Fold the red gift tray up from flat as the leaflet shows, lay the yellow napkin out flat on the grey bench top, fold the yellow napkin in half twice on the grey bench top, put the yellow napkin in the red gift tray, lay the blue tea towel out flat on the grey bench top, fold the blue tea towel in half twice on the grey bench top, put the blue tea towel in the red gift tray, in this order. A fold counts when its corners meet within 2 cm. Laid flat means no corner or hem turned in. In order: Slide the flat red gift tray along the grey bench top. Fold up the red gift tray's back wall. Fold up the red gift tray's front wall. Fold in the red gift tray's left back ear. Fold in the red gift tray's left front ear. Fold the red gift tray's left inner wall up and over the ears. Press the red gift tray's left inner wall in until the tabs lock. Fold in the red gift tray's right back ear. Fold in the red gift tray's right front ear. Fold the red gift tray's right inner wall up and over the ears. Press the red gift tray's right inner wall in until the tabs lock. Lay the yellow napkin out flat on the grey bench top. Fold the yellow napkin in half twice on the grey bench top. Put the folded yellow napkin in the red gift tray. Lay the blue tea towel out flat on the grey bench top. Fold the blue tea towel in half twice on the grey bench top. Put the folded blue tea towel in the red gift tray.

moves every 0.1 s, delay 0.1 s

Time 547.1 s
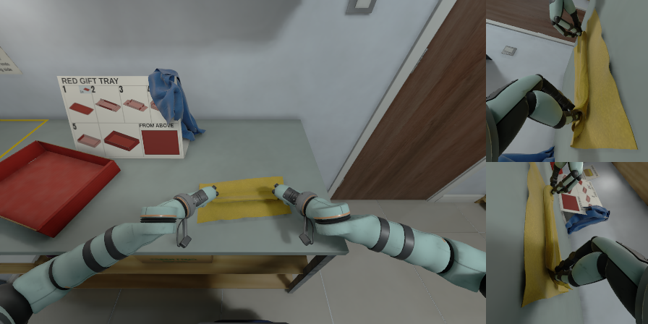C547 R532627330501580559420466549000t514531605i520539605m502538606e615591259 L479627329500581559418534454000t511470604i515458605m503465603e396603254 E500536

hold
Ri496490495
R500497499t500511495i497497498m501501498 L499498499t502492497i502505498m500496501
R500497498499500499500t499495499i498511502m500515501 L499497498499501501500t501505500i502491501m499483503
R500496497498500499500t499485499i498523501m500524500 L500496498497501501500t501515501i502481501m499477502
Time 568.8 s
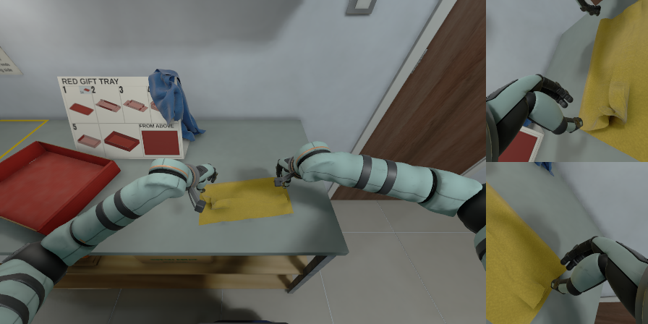C547 R534619337501600497481503598028t513519605i518560606m503559605e606568282 L476618333491598515451509413029t512481604i518440605m503440605e405598270 E500536

R499497509501500500500 L499498506497484496500
R499497508 L500498506497484496500
R498498507501499500500 L499498506496484496500
R498498507 L499499506496484496500
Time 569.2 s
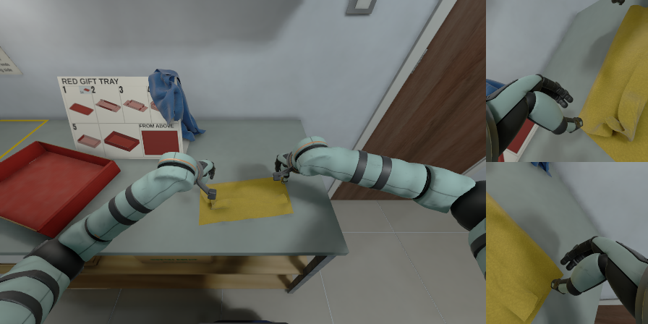C547 R534619341501600498481502598028t513519605i518560606m503559605e604568283 L476617336494600507474505403029t512481604i518440605m503440605e411600272 E500536

R499498508502500500500 L499499505496484497500
R499498507 L498499504497486497500
R499498505 L498499504498490498500
R499498503500499500500 L500498502499494499500
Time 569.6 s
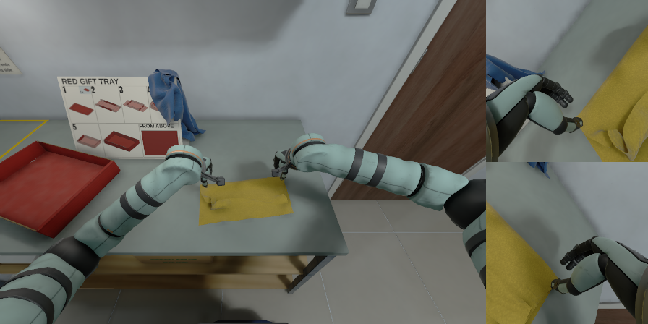C547 R533619345501600500481501598028t513519605i518560606m503559605e602569284 L476618339499600500498500400029t512481604i518440605m503440605e418601274 E500536

L500498500500497499500
L500498499500499500500
hold
hold
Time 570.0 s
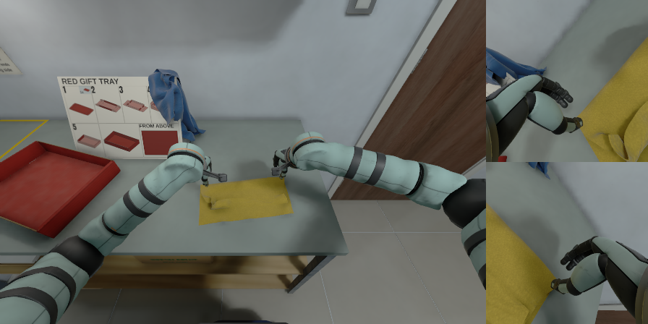C547 R533618346501600499480501598028t513519605i518560606m503559605e602569284 L476618339499600499501499400029t512482604i518440605m503440605e419601275 E500536

R499502501500501500500t500498500i500502500m500503500 L501503501499500500500
R498506503499502500500 L501508503498499499500
R498511504498503500500 L502513504498497499500
R497515505497503500500 L503516505497497500500
